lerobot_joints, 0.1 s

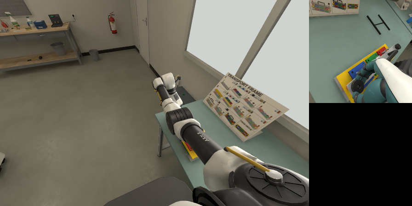R joints 53 8 37 -9 -112 147, 535 -370 948, 18 8 -98, -90 -39 -20, 25, tips 14 27 124, 24 66 125, 7 66 125, -10 43 56, -22 42 51. Torso joints 453. Base. Head -22 45. Camera 69 -35 1558, 65 -26 -71, -37 -93 0
{"j1.pos": 53.3, "j2.pos": 8.5, "j3.pos": 37.2, "j4.pos": -8.7, "j5.pos": -112.4, "j6.pos": 146.9, "grip.pos": 26, "thumb_x.pos": 14.0, "thumb_y.pos": 26.5, "thumb_z.pos": 124.1, "index_x.pos": 24.2, "index_y.pos": 65.7, "index_z.pos": 124.9, "middle_x.pos": 6.7, "middle_y.pos": 66.5, "middle_z.pos": 124.9, "ring_x.pos": -10.0, "ring_y.pos": 42.6, "ring_z.pos": 55.9, "little_x.pos": -21.9, "little_y.pos": 42.3, "little_z.pos": 51.0, "t1.pos": 453.1, "forward.pos": 0.0, "left.pos": 0.0, "turn_left.pos": 0.0, "pan.pos": -21.9, "tilt.pos": 45.0}

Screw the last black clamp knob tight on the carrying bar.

{"j1.pos": 53.2, "j2.pos": 8.4, "j3.pos": 37.5, "j4.pos": -8.6, "j5.pos": -112.5, "j6.pos": 146.7, "grip.pos": 10, "thumb_x.pos": 17.0, "thumb_y.pos": 41.5, "thumb_z.pos": 120.1, "index_x.pos": 23.2, "index_y.pos": 58.7, "index_z.pos": 122.9, "middle_x.pos": 5.7, "middle_y.pos": 59.5, "middle_z.pos": 122.9, "ring_x.pos": -10.1, "ring_y.pos": 42.8, "ring_z.pos": 55.7, "little_x.pos": -21.6, "little_y.pos": 42.3, "little_z.pos": 51.0, "t1.pos": 453.1, "forward.pos": -0.2, "left.pos": 0.0, "turn_left.pos": 0.0, "pan.pos": -21.9, "tilt.pos": 45.0}
